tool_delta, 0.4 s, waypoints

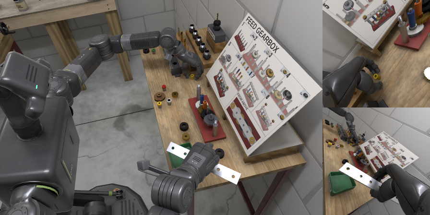R 54 644 353, 20 93 31, 51 -37 77, 26, tips 14 25 124, 24 66 126, 6 67 125, -10 43 56, -22 42 51. L 69 766 869, 0 100 0, -98 0 21, 27, tips 15 -25 125, 24 -68 126, 6 -67 125, -10 -40 66, -21 -39 59. Base. Camera 782, -8 74 66, 99 10 0

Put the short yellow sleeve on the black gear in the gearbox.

R500500499500500500485t502525492i499488497m500491497r500500500l500500500 L500499499500500500485t500492500i500509500m501507500r500500500l500500500 B500500500
